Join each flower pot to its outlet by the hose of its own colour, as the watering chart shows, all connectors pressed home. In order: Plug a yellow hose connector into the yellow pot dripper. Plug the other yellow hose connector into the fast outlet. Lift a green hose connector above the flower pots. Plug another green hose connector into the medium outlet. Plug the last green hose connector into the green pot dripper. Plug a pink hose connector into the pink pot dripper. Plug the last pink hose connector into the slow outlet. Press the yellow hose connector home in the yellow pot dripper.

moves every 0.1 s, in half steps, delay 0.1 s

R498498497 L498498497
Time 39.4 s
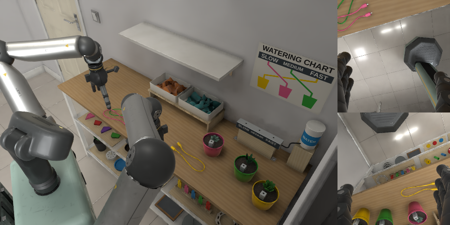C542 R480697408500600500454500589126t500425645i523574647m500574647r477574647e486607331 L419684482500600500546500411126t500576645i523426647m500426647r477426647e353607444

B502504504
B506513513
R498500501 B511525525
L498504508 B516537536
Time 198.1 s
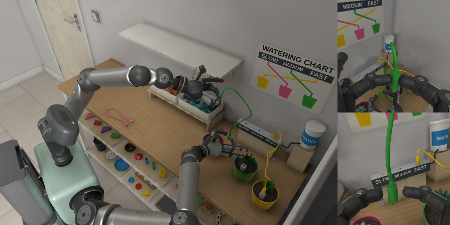C542 R563726455583508555554513417026t500476629i523599632m500520630r477603629e503696337 L543657443592539500500500400007t500515629i523423645m500490631r477422645e412655473

Rt500504500m500495500
Rt500504500m500495500
Rt500504500m500495500
Rt500504500m500495500
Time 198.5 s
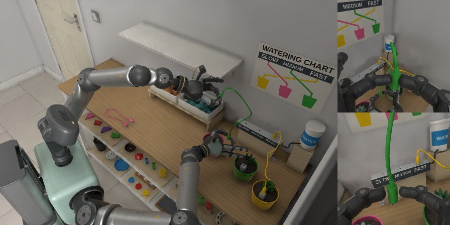C542 R563726455583508555554513417017t500480629i523599632m500515630r477602629e503696337 L543657443592539500500500400007t500515629i523423645m500490631r477422645e412655473

Rt500504500m500495500
Rt500504500m500495500
Rt500500499m500498499
Rt500502498i500501499m500495497r500498501
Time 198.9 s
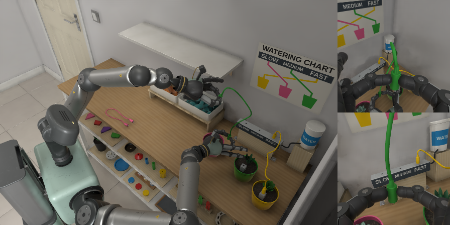C542 R563726455583508555554513417010t500483630i523599632m500511632r477602629e503696337 L543657443592539500500500400007t500515629i523423645m500490631r477422645e412655473

Rt500504496i500498502m500493494r500495505
Ri500495504m500493495r500494505
Rt500506497i500494505m500492496r500494505
Rt500505498i500494504r500494505
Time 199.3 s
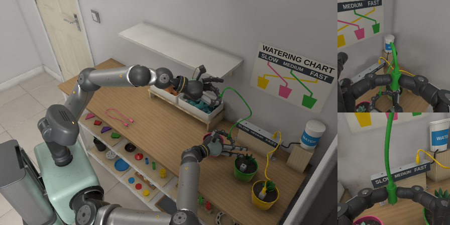C542 R563726455583508555554513417009t500483628i523595636m500510630r477597634e503696337 L543657443592539500500500400007t500515629i523423645m500490631r477422645e412655473

Ri500495504r500493505
Rr500493505
hold
Rt500506498m500490495r500495503
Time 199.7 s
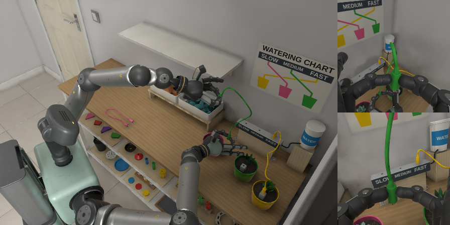C542 R563726455583508555554513417009t500484628i523589640m500510630r477590639e503696337 L543657443592539500500500400007t500515629i523423645m500490631r477422645e412655473

R504496505498502499500t500509495m500485491r500497502 L499502502501500498500
R512494511498504499500t500510495m500484490r500497501 L503508502501500496500
R523490519497508498500t500511495i500499500m500483490r500497501e505488538 L509518504499500494500
R533490526495510496500t500511495 L513524502500500493500
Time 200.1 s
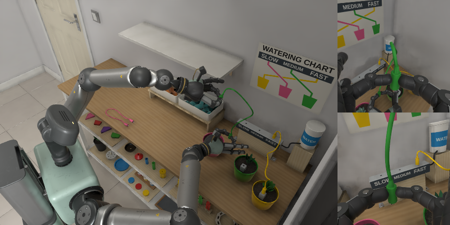C542 R566725457585508552552511415008t500484628i523589640m500510630r477585642e504694341 L544659443593537500500500400007t500515629i523423645m500490631r477422645e413656475

R542488531494512495500i500498501r500495502 L516528502501500491500
R548492530494514495500i500495503m500483489r500494503 L519530501500502490500
R551492532492516494500 L520532502500502490500
R554494534492516494500 L519532504500500490500
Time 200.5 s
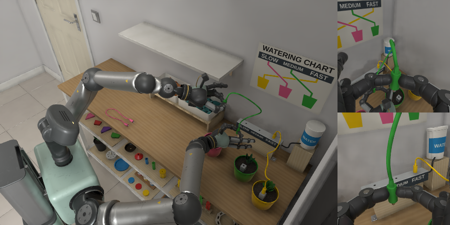C542 R577724463590507543543505410007t500485629i523585642m500510631r477580644e506694355 L549666443595531499499500400007t500515629i523423645m500490631r477422645e416659479

R554494534494514495500 L519532501500500490500
R554496532494514495500 L520534500498502489500
R552500530495514496500 L520534502500502490500
R552504530498512499500 L521534505500500490500
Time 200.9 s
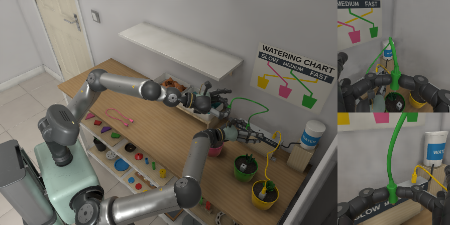C542 R590724470594506533533499406007t500485629i523583643m500510631r477578645e506696370 L554673443597524498498500400007t500515629i523423645m500490631r477422645e419663482

R553508529498510499500 L519532504501500488500
R552512528498510499500 L519532501501502488500
R546514526501508498500 L517528500500502490500
R536514521501506498500 L515524503499500492500
